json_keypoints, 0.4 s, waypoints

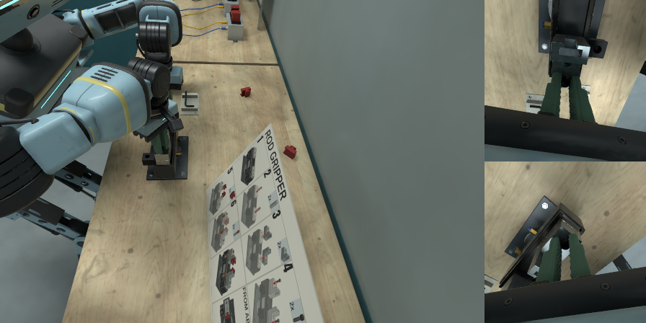R 462 -112 142, 0 0 -100, -49 -87 0, 12. L 439 59 144, 0 0 -100, -100 -2 0, 12. Base. Camera 644 -619 694, 5 65 -75, 100 3 9
{"right": {"points": [462.0, -112.0, 262.4, 469.8, -98.2, 142.4, 454.2, -126.1, 142.4]}, "left": {"points": [438.9, 59.3, 263.9, 423.4, 58.3, 143.8, 455.5, 59.1, 144.0]}, "base": [0.0, 0.0, 0.000]}

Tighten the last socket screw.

{"right": {"points": [462.6, -111.5, 262.8, 475.3, -110.1, 142.7, 448.7, -113.3, 142.8]}, "left": {"points": [438.0, 58.6, 263.6, 430.5, 69.1, 143.5, 446.8, 47.8, 143.6]}, "base": [0.2, -0.2, 0.000]}
